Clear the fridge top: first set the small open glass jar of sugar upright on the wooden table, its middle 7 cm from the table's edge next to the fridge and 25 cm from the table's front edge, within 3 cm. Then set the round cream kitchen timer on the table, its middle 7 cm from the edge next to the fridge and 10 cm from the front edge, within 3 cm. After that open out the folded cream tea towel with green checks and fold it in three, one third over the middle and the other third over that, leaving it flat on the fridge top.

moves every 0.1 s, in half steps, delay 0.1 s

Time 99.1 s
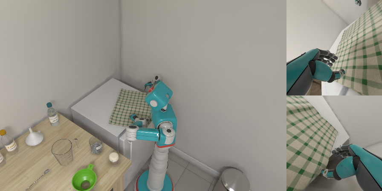C541 R524817630492599493405495532041t510505582i514556583m503557583r492557580l482558572e555795580 L496817537477591534556541428023t510484582i514452583m503450583r491454580l482452572e500770466

R469528500510484494500 L463528512494464499500t500497500i500504500m500505500r500505500l500504500e507546526
R472526501511486495500 L466524510494468499500t500496500i500505500m500505500r500505500l500505500e509546522
R478520499510490496500 L474518507497476499500i500504500m500505500l500504500e510538520
R486512500505492497500 L482512505498484501500t500497500e508524516
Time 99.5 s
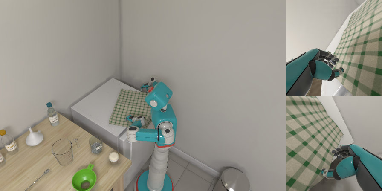C541 R518822631497600500402497522041t510505582i514556583m503557583r492557580l482558572e552796580 L488822540472593525572538441012t510480582i514459583m503458583r491460580l482458572e501779470

L492506503498492501500i500502500m500501500e505512511
Lt501491498i500504499m500502499
Lt500498500i500501500m500501500
Lt500494498i500504499m500503499
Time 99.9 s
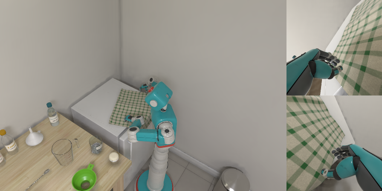C541 R517823631498600500402498520041t510505582i514556583m503557583r492557580l482558572e551796581 L487823540471593523573537443004t511475581i514462582m503461582r492461580l482459572e502780471

Lt499503501i500498500m500500501
Lm500499500
hold
L500500500
L497500499
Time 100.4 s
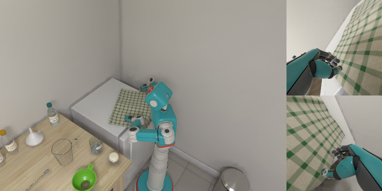C541 R517823631498600500402498520041t510505582i514556583m503557583r492557580l482558572e551796581 L487823540471593523573537443006t510477582i514461582m503461582r492461580l482459572e502780471

hold
hold
hold
R504508500 L503506498t500498499i500499500r500502500l500502500
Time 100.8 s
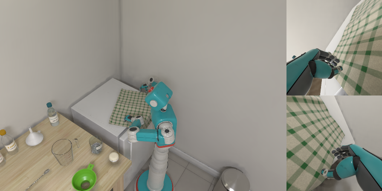C541 R517823631498600500402498520041t510505582i514556583m503557583r492557580l482558572e551796581 L486823540471593523573537443007t510477582i514461582m503461582r492461580l482459572e502780471

R506516501 L503516498t501493498i500502500m500501500r500504500l500505500e506522501
R504522502 L502524499t500496500i500503500m500504500r500505500e511536498
R503524501 L502526499r500505500l500506500e512538497
R503520498 L502520499t500499501i500504500m500505500e512530500
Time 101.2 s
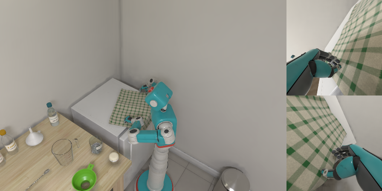C541 R518828632498600500402498520041t510505582i514556583m503557583r492557580l482558572e550796581 L486828540471593523573537443000t510473582i514463582m503463582r491466581l482464573e504786470

R503512498 L501514497t500497500i500504500m500505500e509522499
R501504497 L496506498t500497500i500504500m500505500r500502500e507514500
R496502498500502500500 L488502500t500497500i500505499m500505500r500505500l500504500e506510501
R491502496500504500500 L476502503t500497500i499506498m500505499e506512501
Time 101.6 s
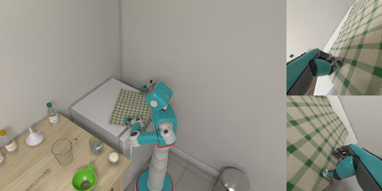C541 R517829632498600500402498520041t510505582i514556583m503556582r492557580l482558572e549796581 L485830541471593523573538443000t510470582i515465583m502468583r491469581l482467573e505789470

R486500492500504500500 L464502504i499506498m500504499e505514504
R483500492501506502500t501502500 L458502505e507512507
R481500493501506502500 L456502504t500496499e507512512
R483500492500506500500 L456502504e509510514
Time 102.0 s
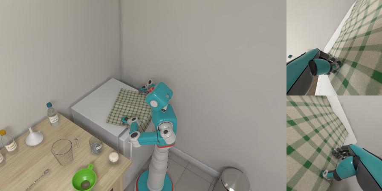C541 R514829631498600501403497524041t509504582i514556583m503556582r492557580l482558572e549798580 L477829542471593523573537443000t510470582i514465583m502470583r491472581l482470572e506792471

R482500490500506500500t501502500m499501500 L454502503t500497499e508508516
R482500490500506500500m499501501 L454502503t501492497m501504498e507506519
R485498491500504500500t501502501 L459502502t502487495i499508497m502505498e507504522
R490500495498504501500t501502501 L469502503e507504522
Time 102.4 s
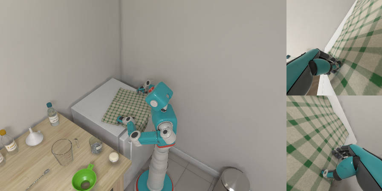C541 R510829630498600501404498527041t510505582i514556583m502556583r492557580l482558572e548800579 L468830543471593523573537443000t510469582i514465583m502470583r491472581l482470572e507793473

R495500496 L481502503i499508497l499499500e506504517
Rt501502500 L493496500t500492497i499505498m499500500r500497500l499498500e504502510
R501502497m501501500 L502488499t499499499i499502499m499497501r500494500l499495500e501502502
L511480495500498496500t499511500i499494500m500488501r500489500l499488500
